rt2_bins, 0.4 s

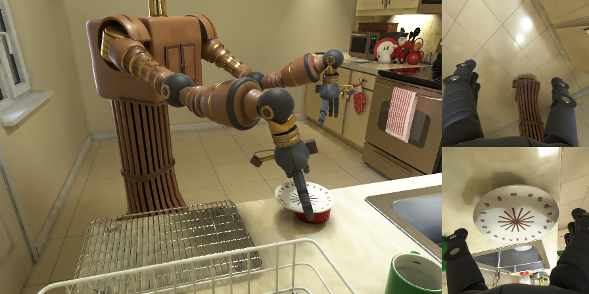R 802 -360 981, 28 17 -94, -45 89 3, 126, tips 0 -92 134, 23 94 134, 0 94 134, -23 94 134. L 699 236 989, 0 0 -100, 0 -100 0, 126, tips 0 76 145, 23 -74 147, 0 -74 147, -23 -74 147. Camera 976 -998 1377, -50 77 -39, 85 53 -2

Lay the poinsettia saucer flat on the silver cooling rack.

0 128 128 124 128 128 128 0 128 128 128 128 127 129 128 127 129 128 127 129 128 128 128 128 128 128 0 128 128 128 128 128 128 128 128 128 128 128 128
